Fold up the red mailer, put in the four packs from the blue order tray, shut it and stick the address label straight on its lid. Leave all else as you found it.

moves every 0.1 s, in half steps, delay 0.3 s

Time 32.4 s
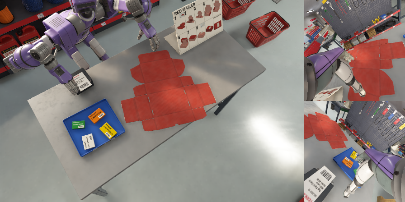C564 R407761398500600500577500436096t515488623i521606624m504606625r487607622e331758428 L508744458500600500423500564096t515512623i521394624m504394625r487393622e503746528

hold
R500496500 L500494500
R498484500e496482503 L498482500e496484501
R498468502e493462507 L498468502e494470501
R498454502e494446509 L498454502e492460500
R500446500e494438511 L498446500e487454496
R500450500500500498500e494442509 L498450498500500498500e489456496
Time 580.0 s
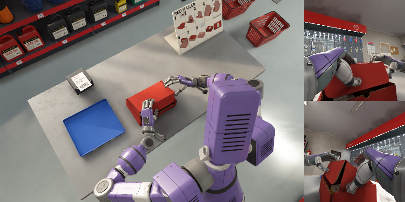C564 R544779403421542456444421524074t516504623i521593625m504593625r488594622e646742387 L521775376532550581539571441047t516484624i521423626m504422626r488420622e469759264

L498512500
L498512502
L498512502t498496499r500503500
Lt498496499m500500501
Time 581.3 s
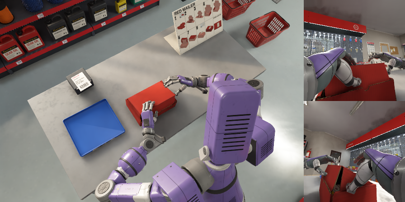C564 R544779403421542456444421524074t516504623i521593625m504593625r488594622e646742387 L521779375532549581538571441047t515484624i521423626m504422626r488421621e470761263

L509506492t500498500
L510506490t501501501
L510506490t502503501
L508506490r501507499
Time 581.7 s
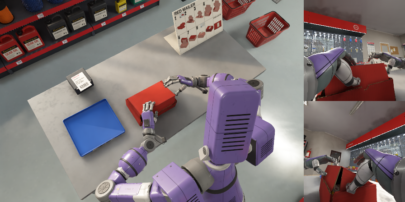C564 R544779403421542455444421524074t516504623i521593625m504593625r488594622e646742387 L522780374532549581538571441044t513482624i521423626m504422626r487420622e471761263

L509506492
L507504493
hold
hold
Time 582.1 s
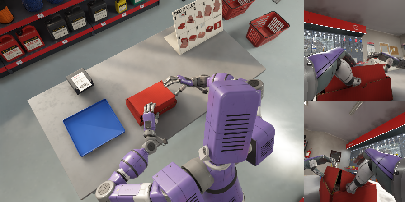C564 R544779403421543456444421524074t516504623i521593625m504593625r488594622e646742387 L523780372532549581538571441046t515483625i521423626m504422626r487421622e471762262

Lr501507499
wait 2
R503510504 L502504500r500507498
R507504505 L502506500
R514496509 L502506502
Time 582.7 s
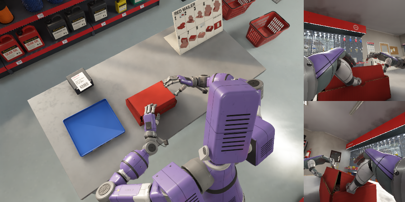C564 R544779403421543456444421524074t516504623i521593625m504593625r488594622e646742387 L524780371532549581538571441047t515484625i521423626m504422626r488421622e471762261

R523490514 L502508500
R525486515t497493499 L502508500r500503500
R525482515t506506503 L502510498
R525486515t508509504 L504510497r500502500
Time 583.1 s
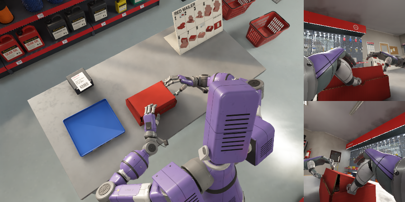C564 R545778404421543456444421524079t511499622i521593625m504593625r488594622e647741387 L524781371532549581538571441047t515484625i521423626m504422626r488424621e472762261

R528492517 L504510497r500502500
R524496516 L502510500r500501500
R519500513
R509500506 L500504500
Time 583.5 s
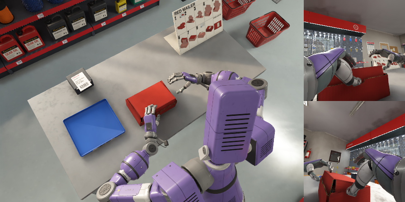C564 R550775407421543456444421524081t512497623i521593625m504593625r488594622e650739386 L525783371532549581538571441047t515484625i521423626m504422626r488424621e472763261

Rt501500500 Lr500501501
hold
hold
L500504500r499501500
